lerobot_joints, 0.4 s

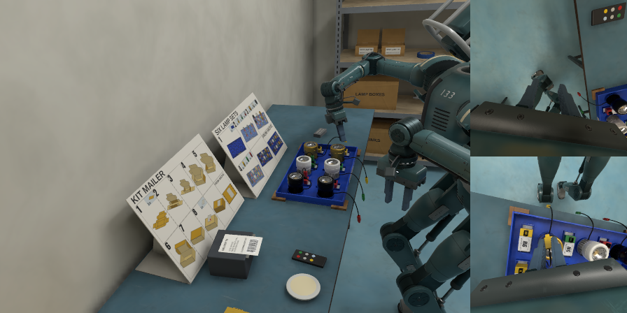R joints 92 56 -96 109 -74 85 42, 386 -213 907, -23 18 -96, -14 97 21, 12. L joints 69 85 -55 132 -82 102 92, 310 335 979, 0 0 -100, 70 -71 0, 39. Torso joints 354. Base. Camera 576 1215 1605, 16 -87 -47, -99 -13 -10
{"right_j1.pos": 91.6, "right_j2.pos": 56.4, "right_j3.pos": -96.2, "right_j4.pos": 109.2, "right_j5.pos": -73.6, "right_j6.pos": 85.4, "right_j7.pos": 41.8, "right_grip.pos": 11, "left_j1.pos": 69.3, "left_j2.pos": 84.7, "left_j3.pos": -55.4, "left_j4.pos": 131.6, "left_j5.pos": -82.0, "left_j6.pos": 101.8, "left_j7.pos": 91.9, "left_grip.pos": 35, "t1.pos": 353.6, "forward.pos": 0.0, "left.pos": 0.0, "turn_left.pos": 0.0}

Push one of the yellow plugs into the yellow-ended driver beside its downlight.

{"right_j1.pos": 90.3, "right_j2.pos": 63.4, "right_j3.pos": -94.0, "right_j4.pos": 112.5, "right_j5.pos": -77.5, "right_j6.pos": 79.3, "right_j7.pos": 24.4, "right_grip.pos": 0, "left_j1.pos": 69.1, "left_j2.pos": 84.8, "left_j3.pos": -55.6, "left_j4.pos": 131.7, "left_j5.pos": -82.3, "left_j6.pos": 101.4, "left_j7.pos": 91.8, "left_grip.pos": 35, "t1.pos": 355.6, "forward.pos": 0.0, "left.pos": 0.0, "turn_left.pos": 0.0}
